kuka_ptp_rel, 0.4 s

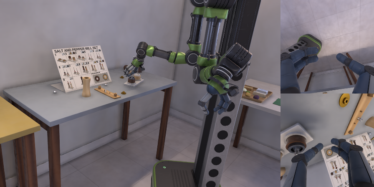R joints 6 -9 108 -31 -90 -49, 489 -320 108, 56 -4 -83, 54 77 33, 20, tips 0 -19 146, 12 18 147, -12 17 146. L joints 94 -7 131 36 -101 130, 119 552 233, 0 0 -100, 87 50 0, 42, tips 0 30 129, 12 -29 131, -12 -29 131. Torso joints 732. Base. Camera 418 1408 605, -2 -94 -35, -100 -1 9

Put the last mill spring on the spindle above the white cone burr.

R: PTP_REL {A1 -12.89, A2 14.31, A3 -18.60, A4 0.00, A5 -10.18, A6 25.23}
L: GRIP(41.7)
